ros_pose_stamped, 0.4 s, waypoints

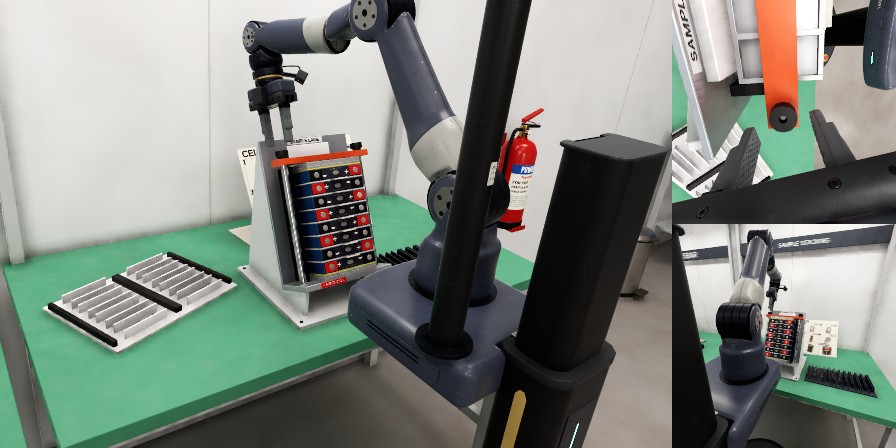R 524 102 379, -41 1 -91, -89 -21 39, 51. Base. Camera -502 746 704, 71 -58 -40, -60 -80 8
pose: {position: {x: 0.5238, y: 0.1025, z: 0.3787}, orientation: {x: 0.761, y: -0.614, z: -0.164, w: 0.127}}
gripper: {position: 0.0509}
base: {forward: 0.0000, left: 0.0000, turn_left: 0.000}

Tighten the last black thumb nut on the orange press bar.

pose: {position: {x: 0.5051, y: 0.1336, z: 0.4198}, orientation: {x: 0.793, y: -0.574, z: -0.153, w: 0.133}}
gripper: {position: 0.0715}
base: {forward: 0.0001, left: -0.0001, turn_left: 0.000}
